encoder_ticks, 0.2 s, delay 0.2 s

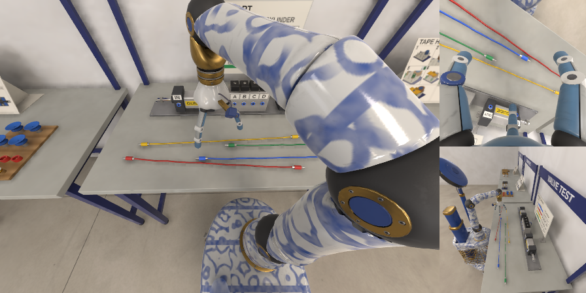R joints -39 -5 -7 93 -1 92 -58, 340 171 184, 0 0 -100, 0 100 0, 142, tips 0 -82 147, 71 41 147, -71 41 147. Torso joints 338. Base. Head 0 53. Camera 14 151 505, 61 0 -79, 0 -100 0
1605,1989,1971,3107,2041,3097,1392,142,0,-82,147,71,41,147,-71,41,147,338,0,0,2048,2048,2647

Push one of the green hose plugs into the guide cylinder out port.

1630,2002,1958,3120,2061,3093,1497,120,0,-67,147,57,33,147,-57,33,147,338,0,0,2048,2048,2646
